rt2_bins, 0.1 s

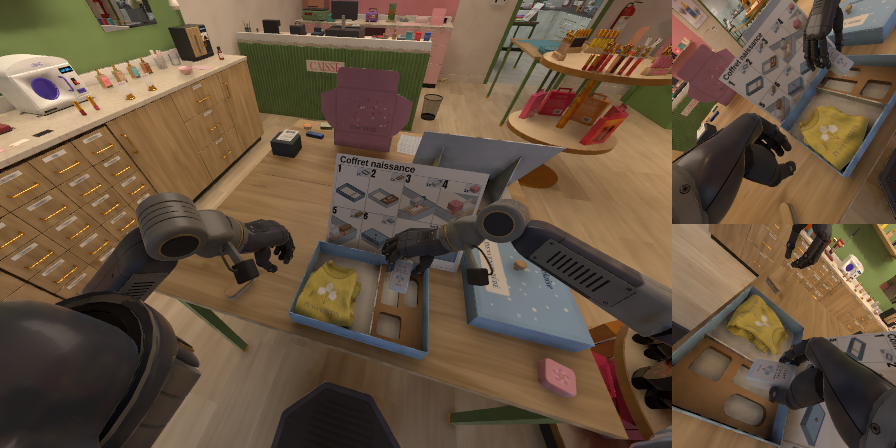R 436 -76 133, 4 0 -100, 8 100 0, 40, tips 18 28 126, 23 83 128, 2 83 130, -12 106 120, -25 82 104. L 340 209 193, 0 0 -100, -90 44 0, 15, tips 15 -32 125, 21 -62 125, 4 -62 126, -13 -62 122, -28 -64 109. Base. Head 14 48. Camera 110 20 617, 65 17 -74, 25 -97 0

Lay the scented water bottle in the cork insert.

0 128 130 123 129 132 131 187 128 128 128 128 128 128 128 128 128 128 128 128 128 128 128 128 128 128 128 128 128 216 128 128 128 128 128 128 128 128 128 128 128 128 128 128 128 128 128 128 128 128
